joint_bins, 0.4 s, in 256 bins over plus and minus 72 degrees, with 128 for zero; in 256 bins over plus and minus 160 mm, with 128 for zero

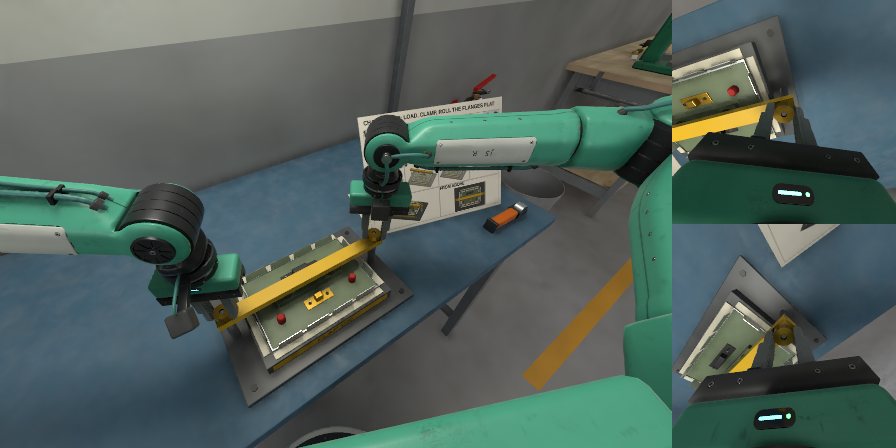R joints 102 43 -101 116 -83 84 85, 507 -165 973, -1 0 -100, -23 -97 0, 28. L joints 111 41 -108 136 98 -76 -91, 378 138 973, 0 0 -100, 4 100 0, 28. Torso joints 602. Base. Head -10 45. Camera 133 -14 1396, 69 -12 -71, -17 -98 0

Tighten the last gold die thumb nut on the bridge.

131 128 125 128 129 126 213 0 125 128 131 127 128 126 54 1 127 128 128 128 128 128
